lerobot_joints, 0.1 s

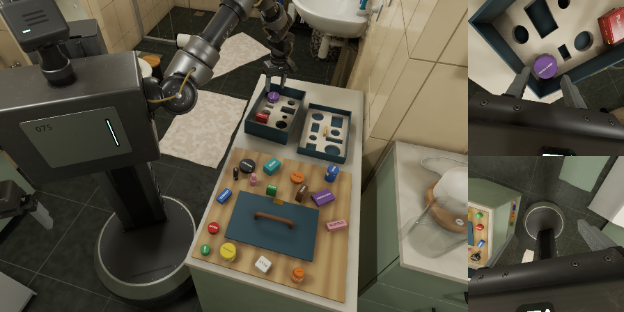R joints 131 19 -85 121 -84 43 -164, 371 -110 330, 0 0 -100, 0 -100 0, 110. L joints 35 138 -136 98 0 30 -117, -197 681 94, 0 0 -100, 9 -100 0, 57. Torso joints 644. Camera 741 224 868, -62 18 -77, 28 96 0
{"right_j1.pos": 131.3, "right_j2.pos": 19.4, "right_j3.pos": -85.3, "right_j4.pos": 121.0, "right_j5.pos": -83.7, "right_j6.pos": 42.7, "right_j7.pos": -164.3, "right_grip.pos": 100, "left_j1.pos": 34.6, "left_j2.pos": 137.9, "left_j3.pos": -136.1, "left_j4.pos": 98.0, "left_j5.pos": 0.0, "left_j6.pos": 29.7, "left_j7.pos": -117.2, "left_grip.pos": 51, "t1.pos": 643.8}

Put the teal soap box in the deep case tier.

{"right_j1.pos": 131.3, "right_j2.pos": 19.4, "right_j3.pos": -85.3, "right_j4.pos": 120.9, "right_j5.pos": -83.7, "right_j6.pos": 42.7, "right_j7.pos": -164.4, "right_grip.pos": 100, "left_j1.pos": 32.7, "left_j2.pos": 139.1, "left_j3.pos": -134.8, "left_j4.pos": 98.3, "left_j5.pos": 0.0, "left_j6.pos": 31.3, "left_j7.pos": -116.5, "left_grip.pos": 51, "t1.pos": 643.7}
